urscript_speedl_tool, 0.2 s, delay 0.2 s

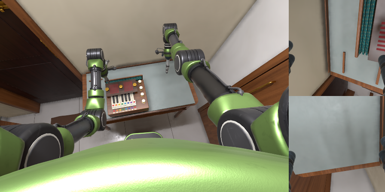R 156 789 572, 0 100 0, -8 0 100, 126, tips 0 -75 146, 12 73 147, -12 73 147. L -264 787 494, -4 88 48, 7 48 -88, 126, tips 0 75 146, 12 -73 147, -12 -73 147. Base. Camera 1044, 0 93 36, 100 0 0

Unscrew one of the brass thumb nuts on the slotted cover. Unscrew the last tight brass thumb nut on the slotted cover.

speedl(in_tool([0.059, 0.010, 0.027, -0.27, -0.16, 1.09]), a=5) # right
rq_move(59) # right
set_thumb([0.000, 0.031, -0.003]) # right
set_index([0.000, -0.034, -0.003]) # right
set_middle([0.000, -0.034, -0.003]) # right
speedl(in_tool([0.028, -0.014, 0.018, 0.18, 0.43, 1.19]), a=5) # left
rq_move(61) # left
set_thumb([0.000, -0.036, 0.002]) # left
set_index([0.000, 0.038, 0.002]) # left
set_middle([0.000, 0.038, 0.002]) # left
set_base([0.000, 0.000, 0.00])
